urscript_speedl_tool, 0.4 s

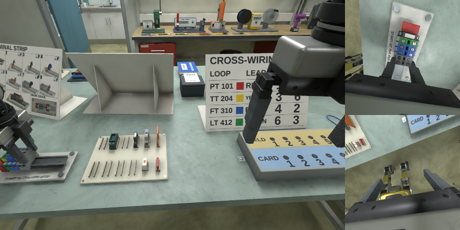R 168 161 169, 0 100 0, 100 0 -6, 110. L -435 396 336, 0 100 0, -6 0 100, 37. Base. Camera 468, 0 60 80, 100 0 0

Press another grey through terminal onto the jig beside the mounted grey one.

speedl(in_tool([0.000, 0.000, 0.000, 0.00, 0.00, 0.00]), a=5) # right
rq_move(0) # right
speedl(in_tool([0.000, 0.000, -0.003, 0.00, 0.00, 0.00]), a=5) # left
rq_move(137) # left
set_base([0.000, 0.000, 0.000])
